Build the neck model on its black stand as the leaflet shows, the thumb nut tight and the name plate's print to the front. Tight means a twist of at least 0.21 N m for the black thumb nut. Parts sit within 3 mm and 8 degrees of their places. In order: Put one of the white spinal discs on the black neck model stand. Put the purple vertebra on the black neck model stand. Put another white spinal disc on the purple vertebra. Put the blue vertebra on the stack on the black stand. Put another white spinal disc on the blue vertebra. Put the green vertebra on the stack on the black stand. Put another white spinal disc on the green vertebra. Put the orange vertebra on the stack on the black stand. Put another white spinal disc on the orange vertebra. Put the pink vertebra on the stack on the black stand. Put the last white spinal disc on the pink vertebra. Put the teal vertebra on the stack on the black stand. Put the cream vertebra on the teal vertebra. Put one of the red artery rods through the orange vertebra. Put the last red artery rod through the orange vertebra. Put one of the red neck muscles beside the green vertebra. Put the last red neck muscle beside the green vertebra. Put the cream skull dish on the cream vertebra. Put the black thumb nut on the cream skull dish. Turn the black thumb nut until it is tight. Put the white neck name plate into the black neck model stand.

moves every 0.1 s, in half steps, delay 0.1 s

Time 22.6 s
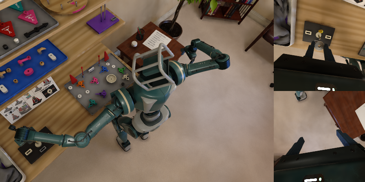C561 R659833510499600501460499592110e681745445 L387828333484598513567501574030e468793324

hold
hold
hold
L496500504
L492500507
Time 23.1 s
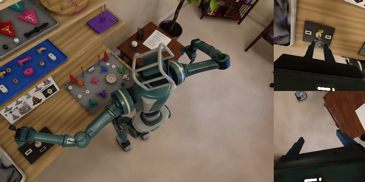C561 R659833510499600501460499592110e681745446 L387827333484598513567501574030e468793324

L491502509
L490502507
L490500507
L490500507500500502500
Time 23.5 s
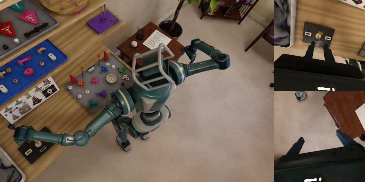C561 R659833510499600501460499592110e681745446 L385828334484598513567501574030e466792325

L490502507
L492502507
L496502504
L498506502
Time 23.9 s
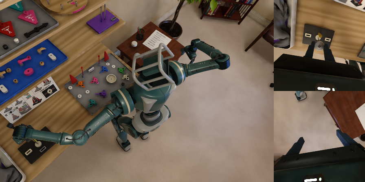C561 R659833510499600501460499592110e681745446 L383828336483598513567502574030e465792326

L500508500
L500510500
L500512500
L500512498
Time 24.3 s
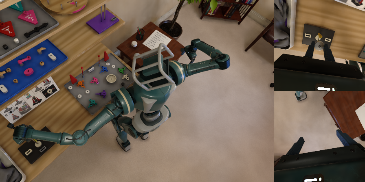C561 R659833510499600501460499592110e681745446 L383830336483598513567502574030e465792326

L500512498
L500498500
hold
hold
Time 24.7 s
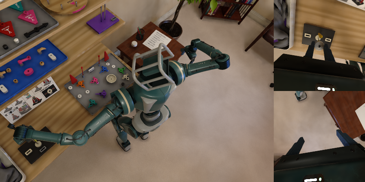C561 R659833510499600501460499592110e681745446 L383830336483598513567502574030e465792326

hold
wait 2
L506494494
L511486489
L517486485
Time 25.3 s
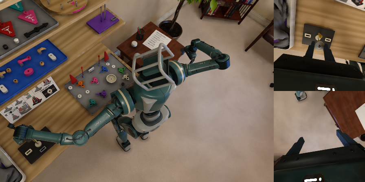C561 R659833510499600501460499592110e681745446 L384829335483598513567502574030e466792325

L519490485
L513494489
hold
hold
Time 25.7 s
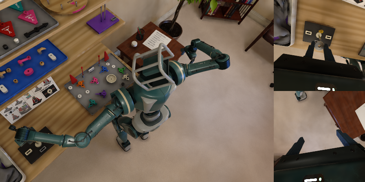C561 R659833510499600501460499592110e681745445 L387827332483598513567502574030e468793323

hold
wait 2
L496500504
L492502507
L491502509
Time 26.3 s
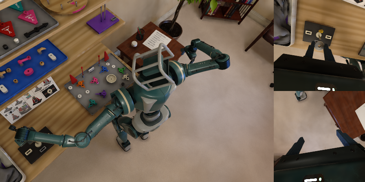C561 R659833510499600501460499592110e681745446 L387827333483598513567502574030e468793323

L491502509
L491502509
L492502507
L492502507
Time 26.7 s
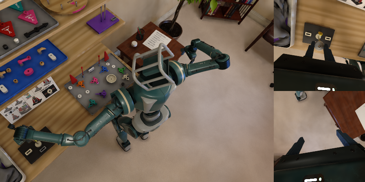C561 R659833510499600501460499592110e681745446 L385828334483598513567502574030e466792325

L490502507
L492502505
L498504502
L500506500
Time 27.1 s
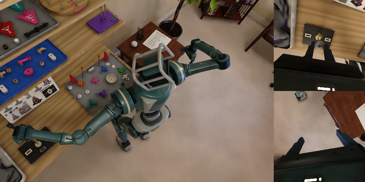C561 R659833510499600501460499592110e681745446 L383828336483598513567502574030e465791326

L500510500
L500512500
L500512500
L500512500
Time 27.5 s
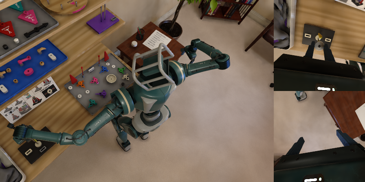C561 R659833510499600501460499592110e681745446 L383830336483598513567502574030e465792326

L500500500
hold
hold
hold
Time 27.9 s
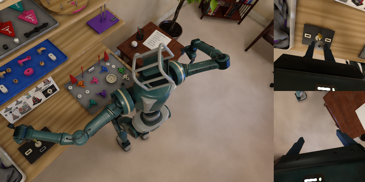C561 R659834510499600501460499592110e681745446 L383830336483598513567502574030e465791326

hold
hold
L506492496
L511486489
L517486485
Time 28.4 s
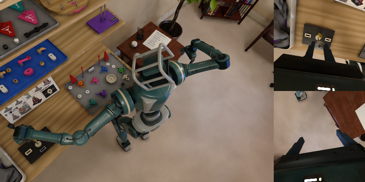C561 R659833510499600501460499592110e681745445 L384829335483598513567502574030e466792325

L519490483
L513494489
hold
L500500500500500498500
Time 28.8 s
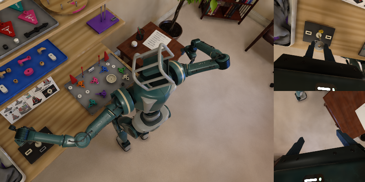C561 R659833510499600501460499592110e681745445 L387827332483598513567502574030e468792323

hold
hold
hold
L500500502
L496500504
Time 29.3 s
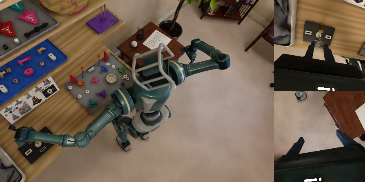C561 R659833510499600501460499592110e681745445 L387827332484598513567501574030e468792323

L494502506
L492502507
L490502507
L490502507
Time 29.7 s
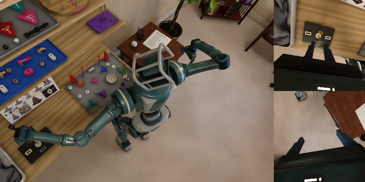C561 R659833510499600501460499592110e681745446 L386828334484598513567501575030e467791325

L491502509
L491500509
L490500507
L494504504
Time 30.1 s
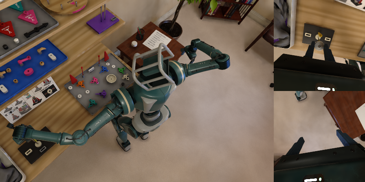C561 R659833510499600501460499592110e681745446 L384828335484598513567501575030e465791326

L498506502
L500508500
L502510500
L500512500
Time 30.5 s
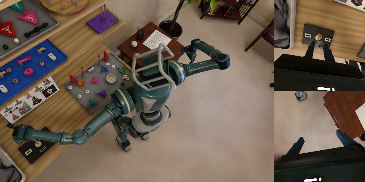C561 R659833510499600501460499592110e681745446 L383830336484598513567501574030e465791326

L500512500
L500512500
L500500500
L498492500
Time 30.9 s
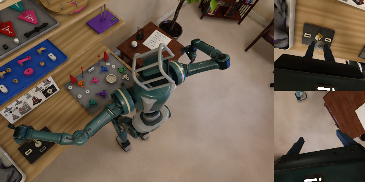C561 R659833510499600501460499592110e681745445 L383831336484598513567501575030e465791326

hold
hold
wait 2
L506492496
L511486489
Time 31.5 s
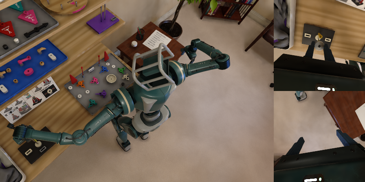C561 R659833510499600501460499592110e681745445 L383830336484598513567501574030e465791326

L517486485
L519490483
L513494489
hold
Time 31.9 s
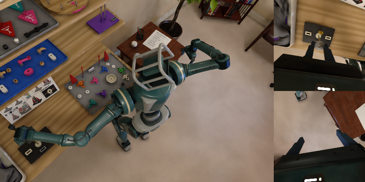C561 R659833510499600501460499592110e681745446 L387827333484598513567501574030e468791323

L500500500
hold
hold
L498500502
L494502504
